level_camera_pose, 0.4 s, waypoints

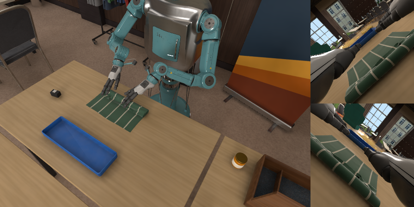R -201 809 840, -1 96 -26, -44 -24 -87, 30, tips 55 104 75, 27 143 97, 5 153 102. L -73 807 753, -24 96 -11, 64 24 73, 29, tips 56 -104 74, 27 -144 97, 4 -153 102. Base. Camera 1691, 3 74 67, 100 -4 0
R450702460499596474456476413030t500500500i500500500m500500500 L482702438476596489564524573029t500500500i500500500m500500500 B500500500

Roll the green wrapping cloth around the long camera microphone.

R461713470498583444453450427030 L488712452448583478550550570030 B500501500
